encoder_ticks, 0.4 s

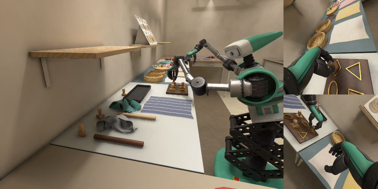R joints 112 69 -53 87 97 -91 -13, 578 -368 193, 1 0 -100, 84 54 1, 47, tips 15 16 125, 21 78 125, 4 78 125, -12 78 122, -28 80 109. L joints 100 0 -51 65 59 -79 10, 658 -127 82, -5 -10 -99, -71 70 -4, 13, tips 15 -34 123, 21 -61 125, 4 -63 125, -13 -58 121, -28 -60 109. Torso joints 80. Base. Camera 279 1215 406, 44 -83 -33, -88 -47 0
3322,2836,1447,3037,3156,1010,1906,47,15,16,125,21,78,125,4,78,125,-12,78,122,-28,80,109,3182,2045,1473,2785,2715,1151,2164,13,15,-34,123,21,-61,125,4,-63,125,-13,-58,121,-28,-60,109,80,0,0,2048

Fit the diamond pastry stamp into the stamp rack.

3322,2835,1447,3038,3156,1010,1906,47,15,16,125,21,78,125,4,78,125,-12,79,122,-27,79,109,3170,2054,1474,2803,2712,1162,2161,0,15,-49,118,21,-54,123,5,-54,121,-13,-58,121,-28,-60,109,80,0,0,2048
